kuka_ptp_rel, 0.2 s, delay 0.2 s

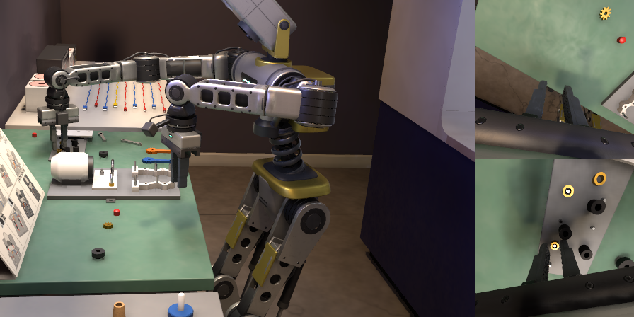R joints 83 25 -83 42 -98 88 -87, 607 -266 930, 0 0 -100, -97 -23 1, 18. L joints 121 67 -117 110 -78 89 48, 400 320 1032, 0 0 -100, 14 -99 0, 26. Torso joints 429. Base. Camera 776 1571 1547, -36 -87 -33, -93 36 7

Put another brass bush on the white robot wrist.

R: PTP_REL {A1 -0.09, A2 -0.04, A3 -0.02, A4 -0.08, A5 -0.01, A6 -0.10, A7 -0.03}
